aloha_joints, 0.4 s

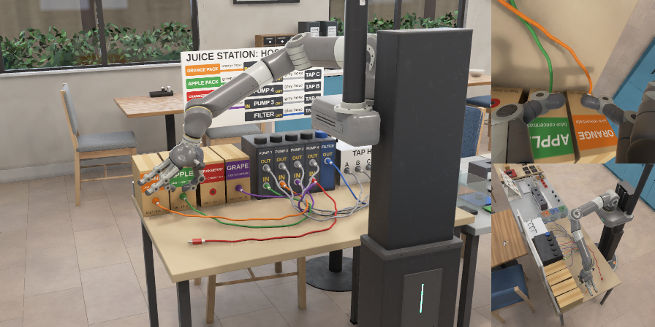R joints -5 89 62 87 -115 55 -20, 519 492 907, 16 27 -95, -27 94 22, 24, tips 0 -25 158, 30 122 159, 0 22 160, -30 125 157. Torso joints 979. Base. Camera -1181 764 1508, 92 -28 -29, -30 -96 -2
[-0.090, 1.552, 1.079, 1.521, -2.009, 0.963, -0.354, 0.16, 0.000, -0.025, 0.158, 0.030, 0.122, 0.159, 0.000, 0.022, 0.160, -0.030, 0.125, 0.157, 0.979, 0.000, 0.000, 0.000]

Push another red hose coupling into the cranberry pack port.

[0.127, 1.620, 1.084, 1.662, -2.114, 0.773, -0.264, 0.16, 0.000, -0.025, 0.158, 0.030, 0.125, 0.156, 0.000, 0.022, 0.160, -0.030, 0.125, 0.157, 0.980, 0.000, 0.000, 0.000]
